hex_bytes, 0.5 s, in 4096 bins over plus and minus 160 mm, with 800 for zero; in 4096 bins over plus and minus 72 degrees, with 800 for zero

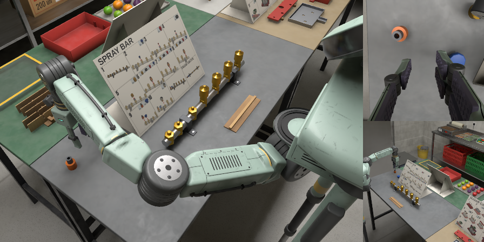R -296 717 574, 1 100 0, 41 -1 91, 36. Base. Camera 830, 0 75 67, 100 0 0

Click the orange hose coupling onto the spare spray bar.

9965E49F58037F8765B26800800800
